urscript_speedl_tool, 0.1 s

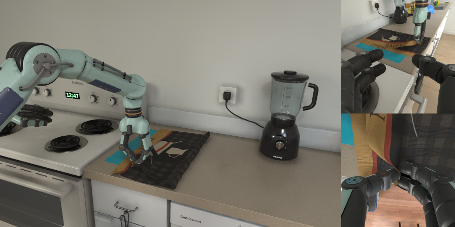R -126 502 935, 3 100 -1, 95 -3 -30, 0, tips 0 -9 174, 15 10 176, -15 9 176. L -490 367 997, 95 27 16, 16 0 -99, 50, tips 0 37 176, 15 -36 178, -15 -35 178. Camera 569, 0 32 95, 100 -1 0

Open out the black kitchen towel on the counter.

speedl(in_tool([0.000, 0.000, 0.000, 0.00, 0.00, 0.00]), a=5) # right
rq_move(255) # right
set_thumb([0.000, 0.000, 0.000]) # right
set_index([0.000, 0.000, 0.000]) # right
set_middle([0.000, -0.010, -0.006]) # right
speedl(in_tool([0.000, 0.000, 0.000, 0.00, 0.00, 0.00]), a=5) # left
rq_move(171) # left
set_thumb([0.000, 0.000, 0.000]) # left
set_index([0.000, 0.000, 0.000]) # left
set_middle([0.000, 0.000, 0.000]) # left
